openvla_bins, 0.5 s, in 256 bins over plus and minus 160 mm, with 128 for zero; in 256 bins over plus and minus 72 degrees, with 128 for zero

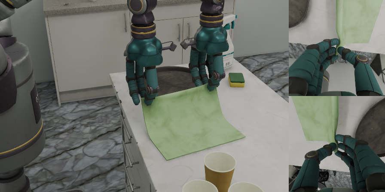R 252 -51 1433, 4 89 45, -38 -40 83, 3, tips 0 -16 231, 37 6 233, 0 16 235, -37 2 233. L 7 3 1349, 4 89 45, 39 40 -83, 3, tips 0 16 231, 37 -4 233, 0 -15 236, -37 -5 233. Camera 783, -3 -88 -48

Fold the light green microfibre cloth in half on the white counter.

152 180 98 131 127 128 0 128 128 128 128 128 128 128 128 128 128 128 128 154 180 98 131 127 129 0 128 128 128 128 128 128 128 128 128 128 128 128
